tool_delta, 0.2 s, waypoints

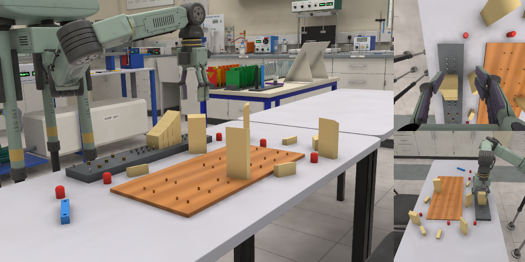R -16 166 1267, 0 100 0, 76 0 -65, 67. Base. Camera 1081, -1 22 98, 100 4 0

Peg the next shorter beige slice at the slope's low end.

R500500501501500501500 B517532500
